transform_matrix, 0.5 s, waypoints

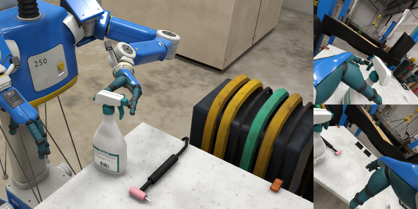R 491 -368 230, 0 0 -100, 100 0 0, 96, tips 15 -12 123, 21 106 124, 4 106 125. L 532 -107 214, 13 -96 -26, -99 -13 0, 73, tips 15 13 123, 16 -107 123, 6 -44 74. Camera 1142 -781 849, -47 67 -57, 80 60 5
right matrix: 0.000 1.000 -0.003 0.491 1.000 0.000 0.003 -0.368 0.003 -0.003 -1.000 0.230; gripper: 0.096; thumb: 0.015 -0.012 0.123; index: 0.021 0.106 0.124; middle: 0.004 0.106 0.125
left matrix: 0.035 -0.991 0.126 0.532 -0.253 -0.131 -0.959 -0.107 0.967 0.002 -0.255 0.214; gripper: 0.073; thumb: 0.015 0.013 0.123; index: 0.016 -0.107 0.123; middle: 0.006 -0.044 0.074

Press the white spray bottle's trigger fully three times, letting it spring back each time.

right matrix: 0.001 1.000 -0.001 0.491 1.000 -0.001 0.001 -0.366 0.001 -0.001 -1.000 0.231
left matrix: 0.035 -0.991 0.126 0.522 -0.253 -0.130 -0.958 -0.017 0.967 0.002 -0.256 0.234; index: 0.015 -0.107 0.123
